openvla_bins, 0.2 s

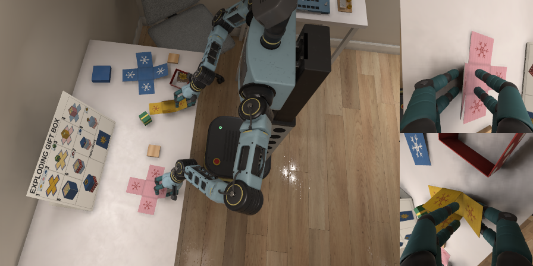R -92 -145 1439, -53 46 72, 83 8 56, 23, tips 19 -19 131, 19 20 131, -19 21 131, -19 -19 131. L -159 244 1284, -49 51 70, -87 -26 -42, 27, tips 19 22 131, 19 -21 130, -19 -21 131, -19 22 131. Base. Camera 2118, 2 -37 -93

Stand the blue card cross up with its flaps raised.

128 128 128 128 128 128 54 128 128 128 128 128 128 128 128 128 128 128 128 128 128 128 128 128 128 64 128 128 128 128 127 129 128 128 128 128 128 128 128 128 128
